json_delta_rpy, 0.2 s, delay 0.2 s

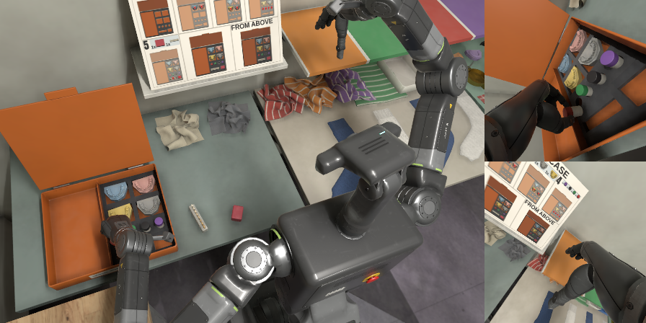R 469 -149 1307, 0 0 -100, 100 0 0, 96, tips 15 -12 123, 21 106 124, 4 106 125, -13 107 122, -28 104 102. L 283 537 869, 0 43 -90, -100 0 0, 10, tips 16 -28 125, 16 -61 126, 7 -45 63, -10 -43 56, -22 -42 51. Base. Camera -132 360 1901, 46 -23 -86, -34 -94 7

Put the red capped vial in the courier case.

{"left": {"rotation": {"roll": 1.1, "pitch": -0.1, "yaw": -0.2}, "grip": 0.00}}
